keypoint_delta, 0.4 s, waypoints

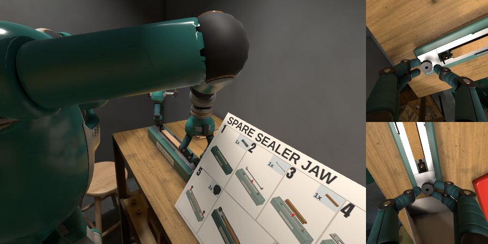R 65 399 595, 0 100 0, 95 0 30, 23, tips 0 -20 144, 12 22 146, -12 18 145. L -87 399 870, 0 100 0, 4 0 -100, 25, tips 0 22 145, 12 -21 146, -12 -21 146. Base. Camera 486, 2 42 91, 100 -5 0

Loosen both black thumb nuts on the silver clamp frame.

R500500500501500541497501460t500498501i500500501m500505501 L498499500459500515542500485t500502501i500498501m500498500 B500500500
